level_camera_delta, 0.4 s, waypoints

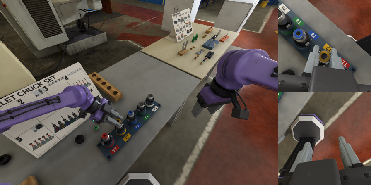R 248 369 227, 0 100 1, 98 0 19, 59. L -98 477 242, 64 77 -10, -16 0 -99, 25. Base. Head 0 49. Camera 1472, 0 75 66, 100 0 0

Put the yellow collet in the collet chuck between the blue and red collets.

R499500499500498500500 L501510500500499500475 B500500500
